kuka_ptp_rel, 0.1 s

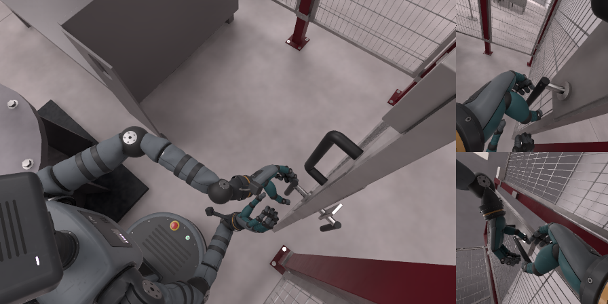R joints 7 16 -26 68 50 95 12, 441 -255 759, 84 -8 53, -47 -59 65, 52, tips 15 13 124, 21 80 126, 4 80 125, -12 81 122, -27 83 109. L joints 91 -15 -96 69 -143 55 -34, 504 -289 821, 20 -79 -58, -95 -30 9, 52, tips 15 -13 124, 21 -80 125, 4 -80 126, -12 -80 121, -28 -83 110. Torso joints 513. Camera 293 -284 1576, 23 26 -94, 64 -77 -5

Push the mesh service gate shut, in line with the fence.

R: PTP_REL {A1 3.24, A2 -3.02, A3 1.08, A4 -3.82, A5 0.70, A6 2.34, A7 0.09}
R: GRIP(52.1)
L: PTP_REL {A1 0.84, A2 4.85, A3 0.34, A4 6.03, A5 0.04, A6 1.07, A7 0.51}
L: GRIP(51.7)
